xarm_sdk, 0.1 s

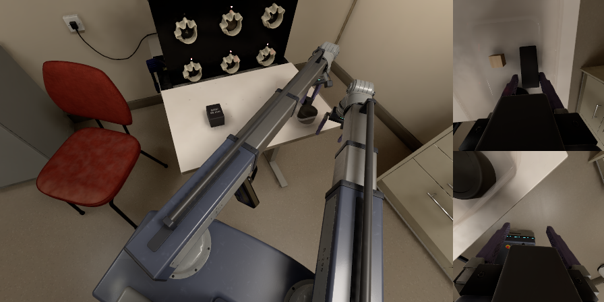R 685 -126 761, 0 0 -100, 0 -100 0, 80. L 862 8 761, 0 0 -100, 68 -73 0, 45. Camera 24 31 1448, 49 24 -84, 44 -90 0
right.set_servo_cartesian([685.3, -125.9, 760.7, 180.0, 0.1, 0.0])
right.set_gripper_position(850)
left.set_servo_cartesian([862.5, 8.4, 760.6, -179.9, 0.1, 42.8])
left.set_gripper_position(474)

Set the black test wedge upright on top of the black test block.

right.set_servo_cartesian([685.2, -126.0, 761.1, 180.0, 0.0, 0.0])
left.set_servo_cartesian([862.7, 9.1, 761.4, -179.9, 0.1, 42.8])
left.set_gripper_position(49)
